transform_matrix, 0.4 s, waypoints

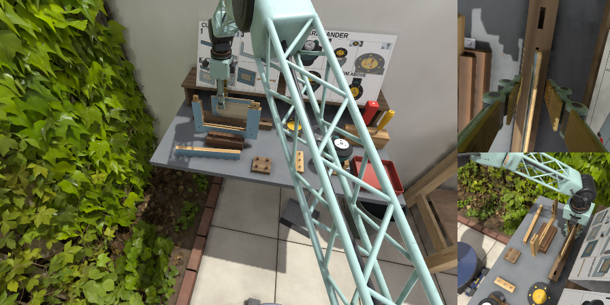R 942 449 926, 3 0 -100, 100 1 3, 40. Camera 56 226 1582, 64 14 -75, 21 -98 0
matrix: -0.013 1.000 0.025 0.942 1.000 0.013 0.003 0.449 0.003 0.025 -1.000 0.926; gripper: 0.040

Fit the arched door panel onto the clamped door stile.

matrix: -0.014 0.999 0.032 0.941 1.000 0.013 0.007 0.449 0.006 0.032 -0.999 0.889
